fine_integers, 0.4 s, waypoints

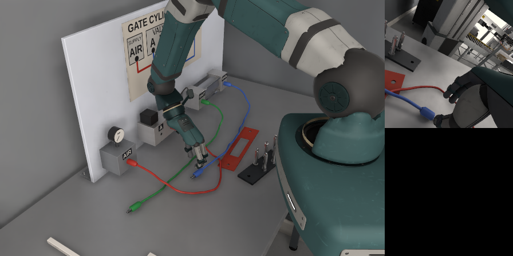R 304 -309 72, -10 -4 -99, -56 83 2, 34, tips 15 22 124, 21 72 125, 4 72 125. Base. Camera 306 497 713, 1 -83 -55, -100 -1 0
30380,-30877,7186,8868,-29069,138,3435,1490,2224,12432,2087,7154,12526,417,7162,12514,0,0,0

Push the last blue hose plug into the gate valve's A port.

29389,-31651,4650,8392,-29206,107,2194,1553,2888,12319,2086,6734,12468,417,6947,12456,-1,0,4
